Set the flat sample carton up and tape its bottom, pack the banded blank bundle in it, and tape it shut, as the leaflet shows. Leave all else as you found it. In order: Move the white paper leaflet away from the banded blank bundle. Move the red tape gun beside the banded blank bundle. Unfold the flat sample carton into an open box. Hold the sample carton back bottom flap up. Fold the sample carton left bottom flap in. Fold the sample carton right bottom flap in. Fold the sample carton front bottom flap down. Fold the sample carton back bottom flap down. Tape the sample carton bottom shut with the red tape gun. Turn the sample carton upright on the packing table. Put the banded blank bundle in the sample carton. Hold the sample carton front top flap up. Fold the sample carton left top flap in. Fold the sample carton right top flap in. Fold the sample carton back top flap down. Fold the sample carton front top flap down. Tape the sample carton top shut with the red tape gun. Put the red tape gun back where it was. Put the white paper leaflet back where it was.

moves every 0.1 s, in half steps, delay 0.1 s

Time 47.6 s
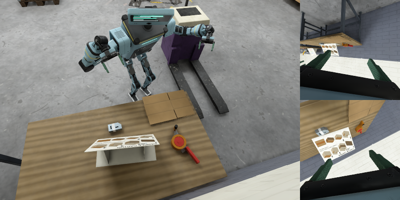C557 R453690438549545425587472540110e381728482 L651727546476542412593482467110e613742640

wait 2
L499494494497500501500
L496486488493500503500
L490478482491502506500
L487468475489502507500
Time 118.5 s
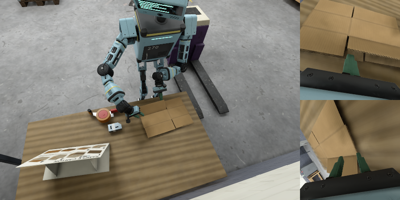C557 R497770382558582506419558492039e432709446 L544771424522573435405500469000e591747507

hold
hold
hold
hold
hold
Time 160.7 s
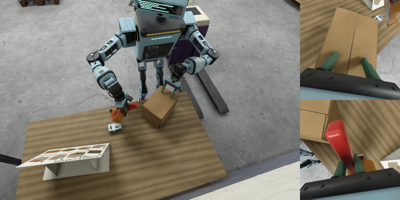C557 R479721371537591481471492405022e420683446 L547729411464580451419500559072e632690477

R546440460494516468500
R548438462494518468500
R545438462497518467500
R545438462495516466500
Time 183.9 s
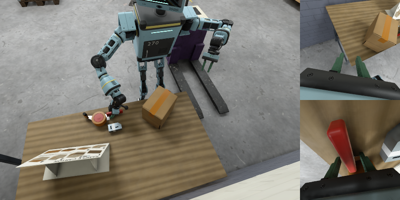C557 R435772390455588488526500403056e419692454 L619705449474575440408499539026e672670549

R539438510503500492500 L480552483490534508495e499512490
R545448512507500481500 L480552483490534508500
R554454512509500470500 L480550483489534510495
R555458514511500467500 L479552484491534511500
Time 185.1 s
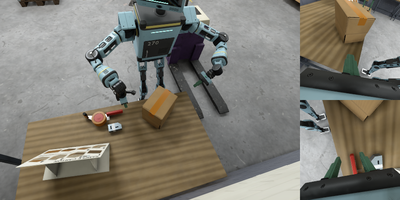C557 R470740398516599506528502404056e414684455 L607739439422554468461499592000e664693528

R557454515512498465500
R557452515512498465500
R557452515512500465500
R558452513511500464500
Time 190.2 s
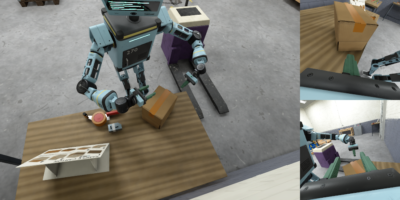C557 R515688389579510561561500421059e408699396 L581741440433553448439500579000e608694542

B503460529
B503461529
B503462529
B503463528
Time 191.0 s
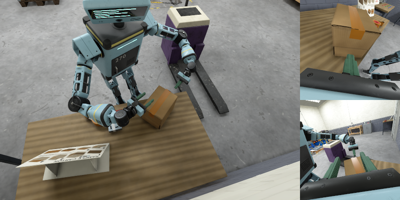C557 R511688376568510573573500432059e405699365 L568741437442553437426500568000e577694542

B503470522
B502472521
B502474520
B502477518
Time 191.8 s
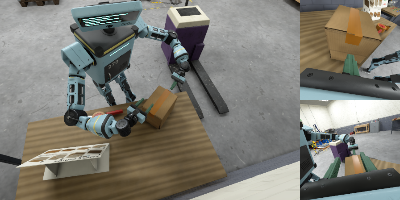C557 R510688367559510580580500440059e406699345 L560741434449553432420500559000e557694540

B501490507
B501493506
B500496504
hold
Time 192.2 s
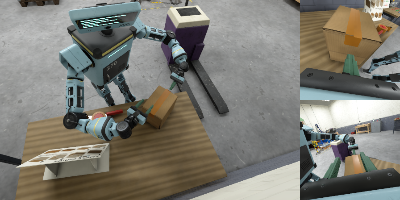C557 R510688366558510581581500442059e406699342 L559741434451553431419500558000e554694539

hold
hold
hold
hold
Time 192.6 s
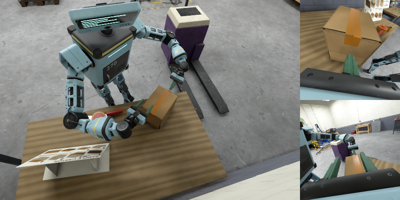C557 R510688366558510581581500442059e406699342 L559741434451553431419500558000e554694540

hold
hold
R499520497
R500542496
R500564496
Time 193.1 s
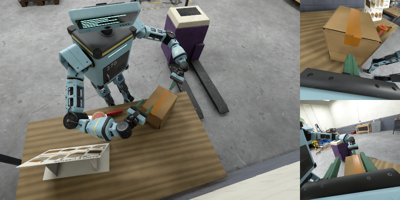C557 R510691366558510581581500442059e406701343 L559741434451553431419500558000e554694540

R502572494
R500576496e497526512
R499574497500502500500e497522512
R501580498e499528516
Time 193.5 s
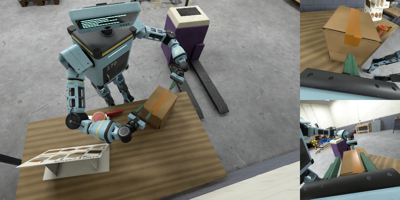C557 R510707365558510581581500442059e405707346 L559741434451553431419500558000e554694540

R503584499500502500500e504530519
R503594499500502500500e508534521
R501594498e509532523
R501598498500502500500e516532524
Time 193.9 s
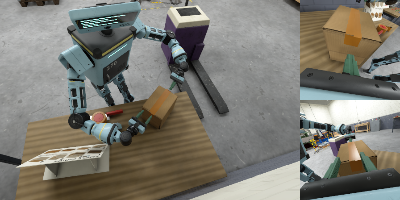C557 R510726364559510580580500441059e407714350 L559741434451553431419500558000e554694539

R501590498
R500556500
hold
hold
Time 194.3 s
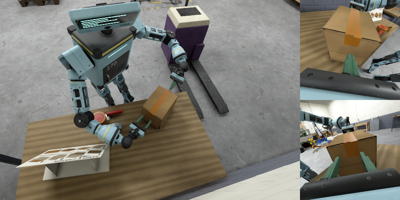C557 R510741364560510580580500440059e410718354 L559741434451553431419500558000e554694539

hold
hold
R501500498
R501498498
hold
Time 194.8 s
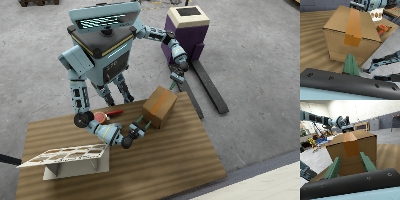C557 R510741364560510580580500440059e410718353 L559741434451553431419500558000e554694539

hold
hold
hold
Re499512509
Re501520517
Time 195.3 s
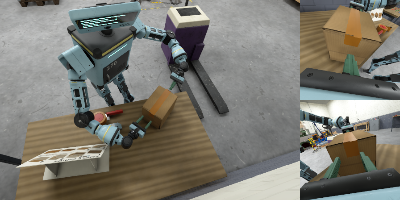C557 R510741364560510580580500440059e410719354 L559741434451553431419500558000e554694539

Re503522521
R501498498
hold
Re500506504
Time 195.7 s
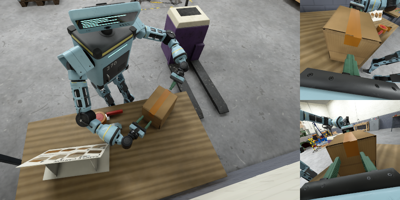C557 R510741364560510580580500440059e411721357 L559741434451553431419500558000e554694540

hold
hold
hold
R510514504500498500500 L495514492500498500500
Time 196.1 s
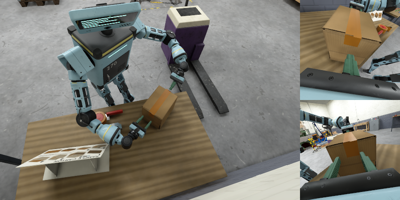C557 R510741364560510580580500440059e411722357 L559741434451553431419500558000e554694540

R520530510500494500500 L489528484500496500500
R525536513498492499500 L485532479500496500500
R525530513498494499500 L487526480500496500500
R518520516 L486518482
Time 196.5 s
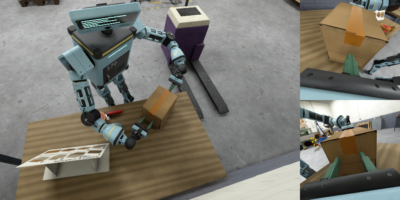C557 R514747366556510582583499444059e420723360 L556747430453553429417500556000e554698537

R515508517 L487508483500498500500
R511502516 L488500481
R511500516 L490498482
R507500511 L493500489
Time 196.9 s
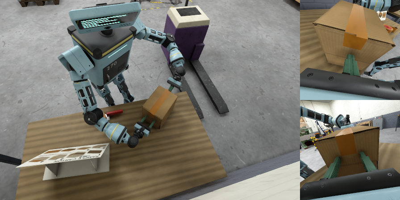C557 R517748370556511582583500444059e422724361 L553748426453553429417500555000e554699534

hold
R501500503500498500500
hold
hold
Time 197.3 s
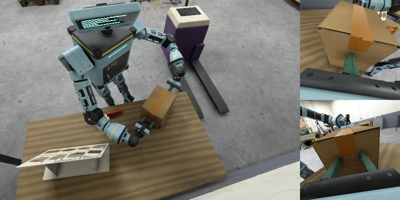C557 R517748371555511583583500444059e422724362 L553748426453553429417500555000e554699534

hold
R504500505 L496500495
R506500509 L494500491
hold
R505500510
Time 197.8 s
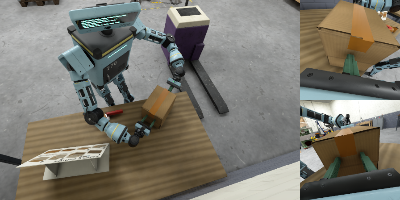C557 R518748371555511583583500444059e422724362 L553748426454553429416500555000e554699534

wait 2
R505482510502500501500 L493480493
R505464510502500504500 L493462493e507478500
R504460509509500515500 L492460490
R504468509517498525500 L492468490
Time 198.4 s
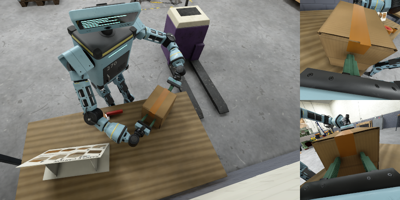C557 R518743371556511583583502444059e421722360 L553743426454553429416500555000e555695535

R505476510521498530500 L491474492
R505476510524500529500e502490489 L494472491
R504480512524500529500 L494478491
R505484510523500531500 L493484493
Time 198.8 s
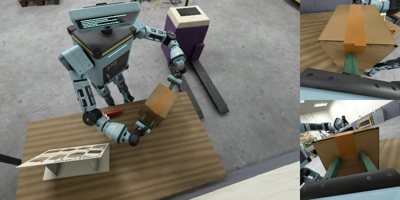C557 R518738371554508584579529446059e420720358 L553738425454553429416500555000e555694536

R505488510523498531500 L493486493
R505492510523498531500 L494488491
R504494509521500530500
R504494509521500530500 L492494490
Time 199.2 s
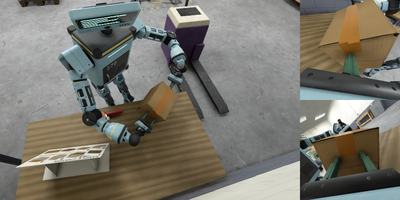C557 R518736371553506585569555453059e421719357 L553736426454553429416500555000e556693536

R504498509523500531500 L491498492
R505500510523500531500
R504502512523500531500 L493502493
R504504512521500530500e504498498 L494504491
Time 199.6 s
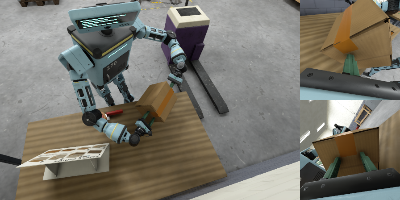C557 R518736371553504585554576463059e421719357 L553736425454553429416500555000e555693536

R505506510523500531500e504498498 L494506491
R505506510523500531500e504500500 L492508490
R505508510521500530500e503500502 L493508493
R505508510521500530500 L493508493
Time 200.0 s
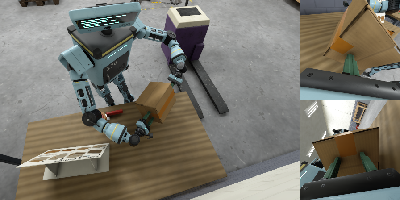C557 R518738371553502585534591476059e421718356 L553737425454553429416500555000e555694536

R505508510523502531500 L493510493
R505508510523502531500 L492510490
R503508511521500530500 L491510492
R505508510521500530500e505510510 L493510493
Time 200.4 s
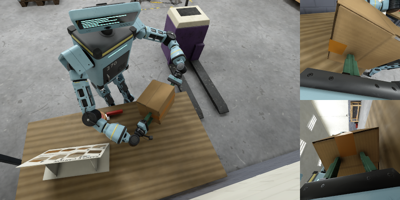C557 R518740371555501584511599491059e421719357 L553739425454553429416500555000e555695536

R505508510522500533500e504510512 L493510493
R505508510522502533500e503506507 L494510491
R505506510521502530500e501500503 L494508491
R505506510521502530500 L491508492
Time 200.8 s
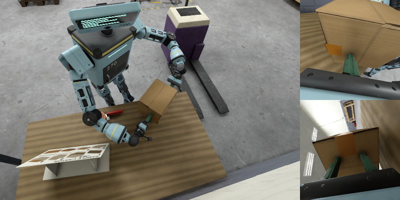C557 R518742371556501583488599506059e421719358 L554741425454553429416500555000e555696535

R505506510520500532500 L491506492
R505504510520500532500e500510507 L491506492
R505502510522502533500e499510509
R505502510522502533500e498504503 L491504492
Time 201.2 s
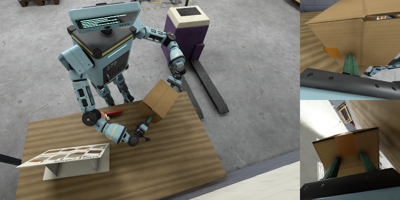C557 R518744371557503582465591521059e420720358 L553743425454553429416500555000e555696535

R505500510521500530500 L491504492
R505506510520500532500 L493508493
R505504510520502532500 L494506491
R505504510520502532500 L491506492
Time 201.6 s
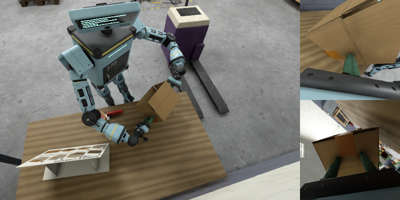C557 R518744371558504582445576535059e419720357 L553744425454553429416500555000e554697535

R505510510520500532500 L491510492
R506510509520500532500e508504505 L491512492
R506512509519500531500e507506507 L493514493
R505514510518500532500 L493514493
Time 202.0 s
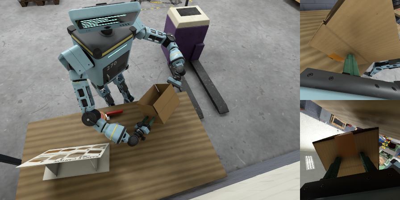C557 R517747371558506582430555545059e420720357 L553747425454553429416500555000e554698534

R505514510519500533500 L494514491
R506514509519502531500 L491516492
R507510511512500519500
hold
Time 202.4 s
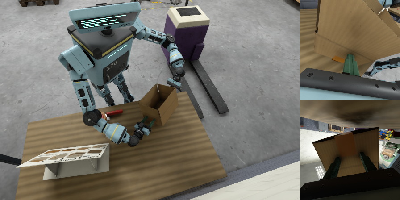C557 R517750370557508582421532552059e422719358 L553750426454553429416500555000e553700534

R505500510 L494498491
R505500510500500500500
hold
hold
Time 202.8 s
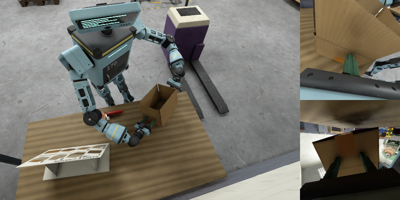C557 R518750371557508582420530552059e422719358 L553750426454553429416500555000e553700534

R505506510509500513500 L492506490
R505514510516500527500 L492514490
R506518509518500532500 L491518492
R506518509516498531500 L491518492e499504490
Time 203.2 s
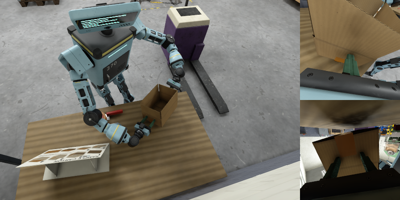C557 R517752371556509582418516554059e423719358 L553752426454553429416500555000e553701533

R507524511512498522500e524506518 L492522490e499506487
R507528511507500511500 L494526491
R505536510 L491534492
R505532508 L493530493
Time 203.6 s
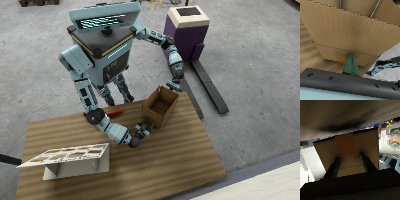C557 R517758371555510583417500555059e428720361 L553758426454553429416500555000e552703532

R498520496 L502520504
R489508484 L511506516
R483502470 L521502530
R480500468 L520502532
